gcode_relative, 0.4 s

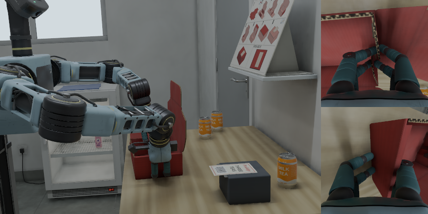R 468 -126 21, -2 48 -88, -7 88 48, 9, tips 19 -9 127, 19 16 129, -19 16 129, -19 -5 125. L 456 100 38, 17 1 -99, 0 100 1, 0, tips 19 15 133, 19 1 123, -19 -9 127, -19 5 124. Base. Camera 429 -1242 433, 5 98 -18, 100 -6 -5

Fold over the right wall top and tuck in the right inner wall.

T1 G91 G1 X-2.3 Y-1.6 Z-10.9 A0.9 B0.8 C0.3 S0.0
T2 G91 G1 X0.2 Y2.1 Z-1.6 A-0.1 B-0.1 C-0.3 S0.4
